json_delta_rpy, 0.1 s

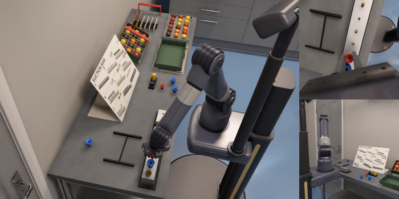R 314 285 97, 16 -25 -96, -86 -52 -1, 23. Base. Camera 204 1053 1213, 13 -70 -71, -97 -22 5

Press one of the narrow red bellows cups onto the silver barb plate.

{"arm": {"position": {"x": -0.1, "y": -0.1, "z": -3.0}, "grip": 0.14}}
